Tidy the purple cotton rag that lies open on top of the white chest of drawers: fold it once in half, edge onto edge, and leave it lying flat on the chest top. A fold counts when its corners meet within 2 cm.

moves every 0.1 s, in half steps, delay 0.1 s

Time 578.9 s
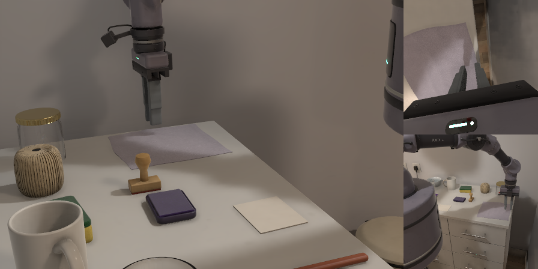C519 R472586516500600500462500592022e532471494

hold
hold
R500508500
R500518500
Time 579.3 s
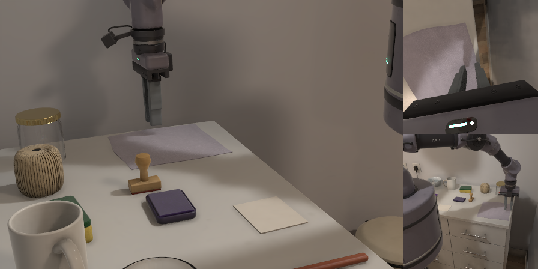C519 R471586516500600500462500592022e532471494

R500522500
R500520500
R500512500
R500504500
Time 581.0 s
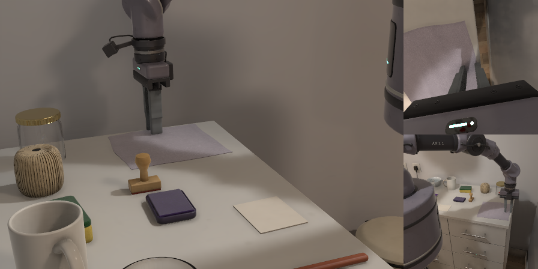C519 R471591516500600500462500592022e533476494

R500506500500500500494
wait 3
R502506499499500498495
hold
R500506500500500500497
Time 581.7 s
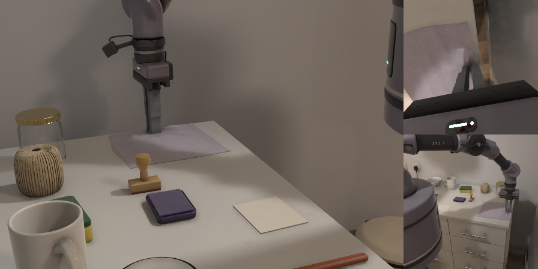C519 R471591516500600500462500592011e533477494

hold
R502506499500500500497
hold
hold
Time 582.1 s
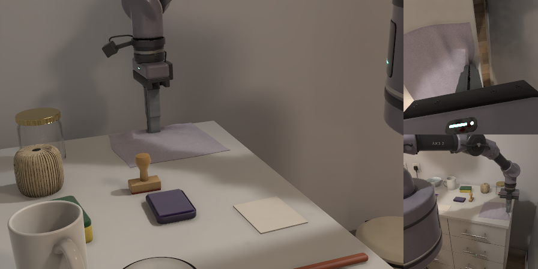C519 R471591516500600500462500592002e533476494

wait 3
R502496496499500498500
R504484492
R509472482
R513464471
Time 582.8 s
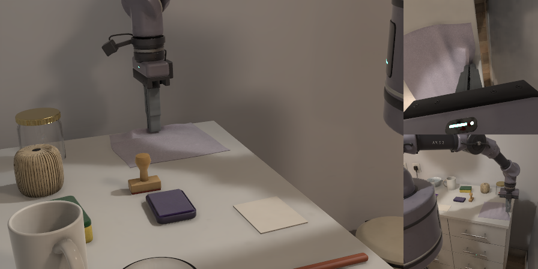C519 R472589515500600500462500592002e532474494

R517468458
R522476448
R526484440
R528490436
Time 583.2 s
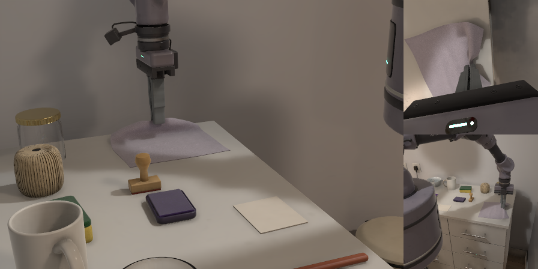C519 R475583506500600500462500592002e531460489

R526496434
R526500437
R522506445
R520510452
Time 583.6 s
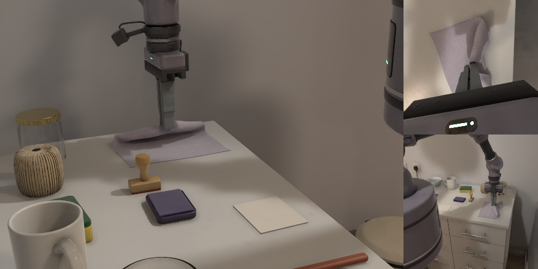C519 R481581492500600500462500592002e531451482

R514510463
R511510475
R507506486
R502502496
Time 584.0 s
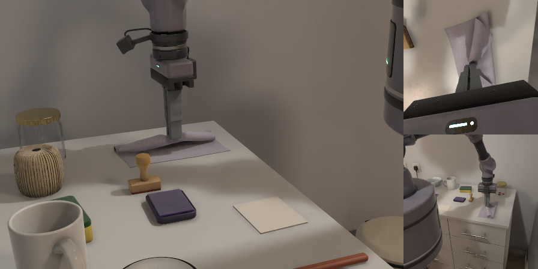C519 R485584484500600500462500592002e530450477

hold
hold
R504510492
R508518481
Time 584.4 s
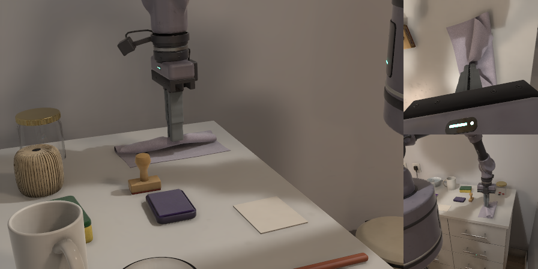C519 R485584483500600500462500592002e530450477

R507520484
R505518491500500500534
R502510496
hold
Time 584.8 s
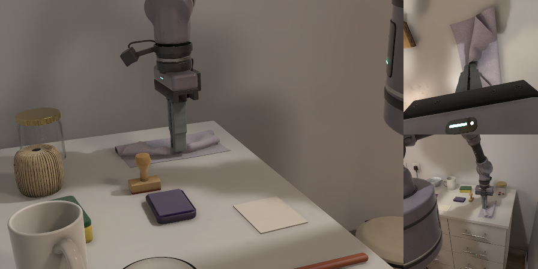C519 R486588480501600500462500592002e529453475

hold
R500500500
hold
hold
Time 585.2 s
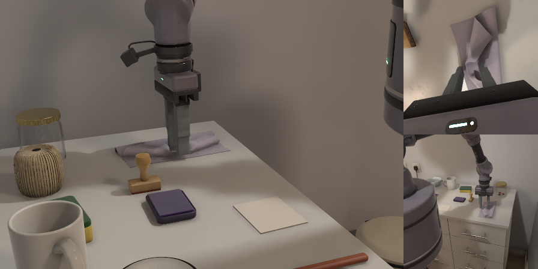C519 R486588480500600500462500592036e529453475

R500488500
R498478501500504500500
R497474505500524500500
R496476511500548500500
R494484518500574500500
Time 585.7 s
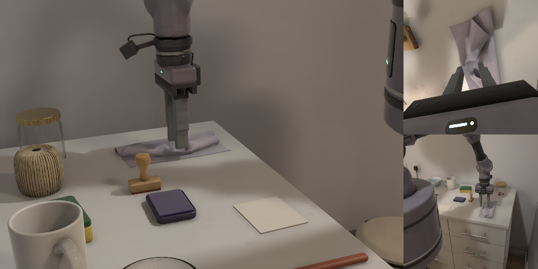C519 R486584480500600500470500595036e530450475

R491492523499594498500
R489498527500602500500
R487504529500604500500
R489510525500600500500
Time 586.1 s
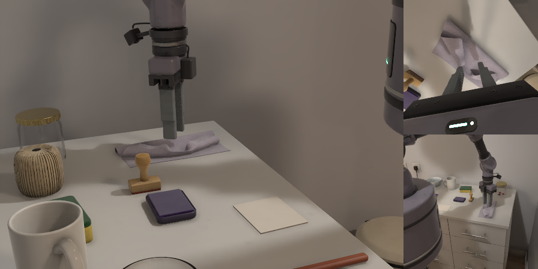C519 R484582485500600500536500593036e530449478

R491514520500594500500
R495520512501574502500
R498522507501550502500
R500520503500526503500
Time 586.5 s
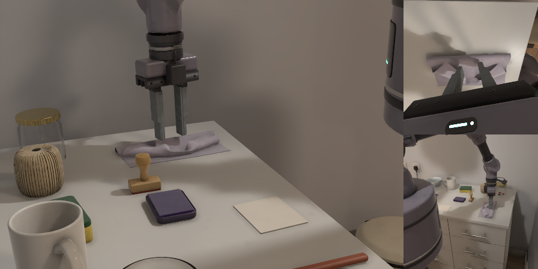C519 R482585490500600500587500549036e530454481

R498518501500508503540
R500510500500500500540
R500504500500500500540
R500500500500500500540
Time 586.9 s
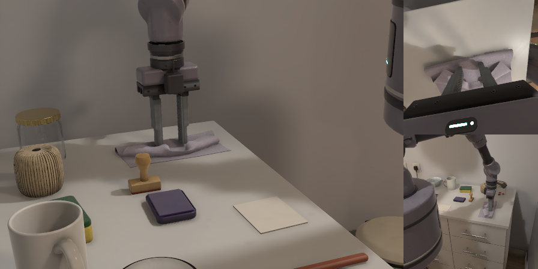C519 R482589490500600500592500538049e530457481

R500500500500500500540
hold
hold
hold
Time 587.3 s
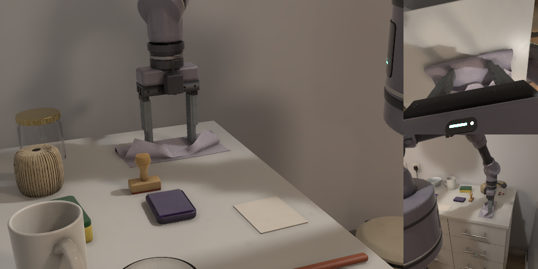C519 R482589490500600500593500538087e530457481

hold
hold
R500500497
R504500489
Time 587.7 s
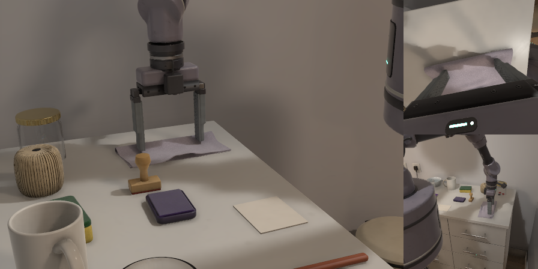C519 R482589490500600500593500538110e530457481

R509500480
R513500471
R515500465
R515498462
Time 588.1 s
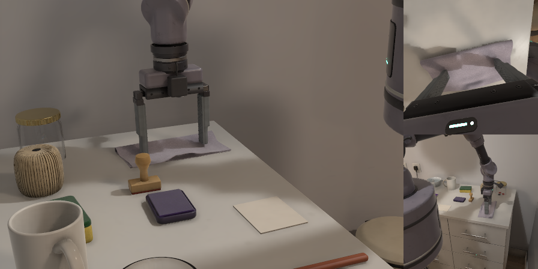C519 R484589485499600500593501538110e529456479

R515500459
R515500462
R513498466
R511496475
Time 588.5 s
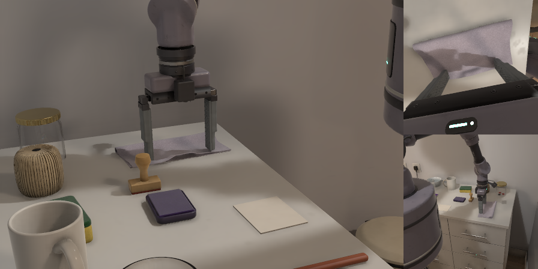C519 R487589476499600500592501538110e529453473

R507494484
hold
hold
R500500500
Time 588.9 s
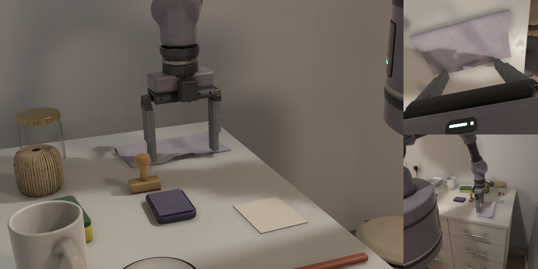C519 R489588473500600500593500538110e529451471

hold
R500498500
R498484501
R498466504
R496440508
R496418511
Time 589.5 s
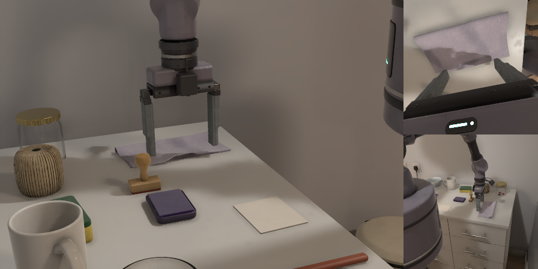C519 R489584474499600500593501538110e530447471

R497412513
R498420510
R497444505
R498466504
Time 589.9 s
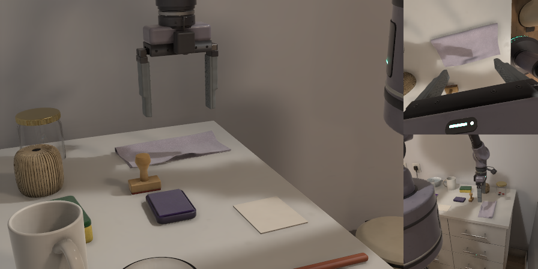C519 R488566476499600500593501538110e535433472

R498484504
hold
hold
hold
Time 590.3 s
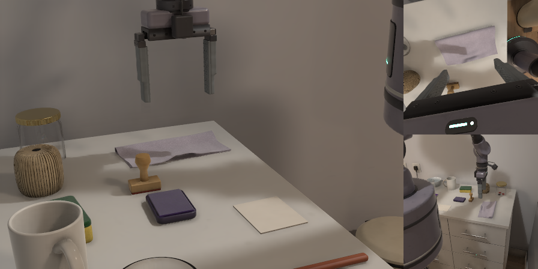C519 R487561477499600500593501538110e537430472

hold
hold
hold
hold
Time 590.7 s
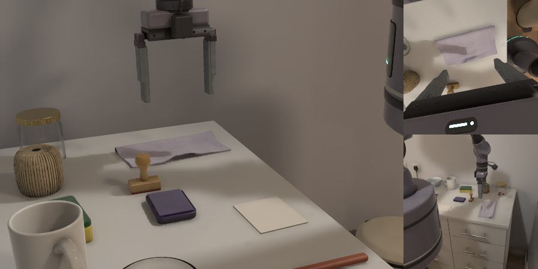C519 R487561477500600500593500538110e536430472

hold
hold
hold
hold
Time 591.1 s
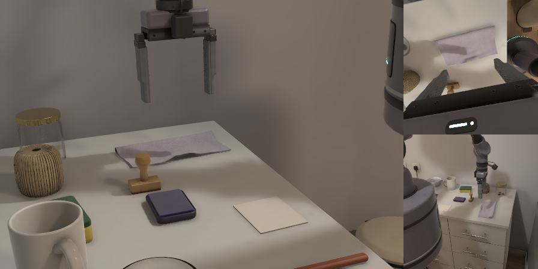C519 R487561477500600500593500538110e536430472

done
